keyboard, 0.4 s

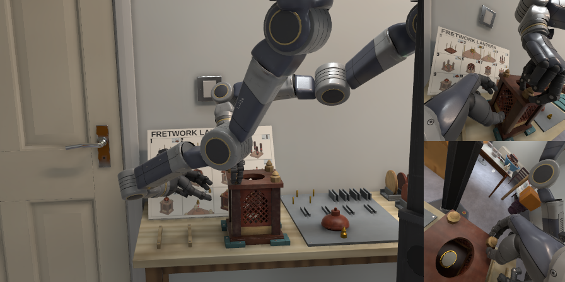R 54 395 1353, 0 100 0, 6 0 -100, 25, tips 15 26 124, 23 65 126, 6 66 125, -10 41 66, -21 39 59. L -26 437 1368, 86 49 14, 3 22 -98, 51, tips 15 -14 125, 24 -80 126, 6 -80 126, -10 -40 66, -21 -39 59. Base. Camera 581, -1 21 98, 100 3 0

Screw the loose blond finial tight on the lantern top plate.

R> d1 f1 e12 x19 thumb 0 2 0 index 0 -3 0 middle 0 -2 0
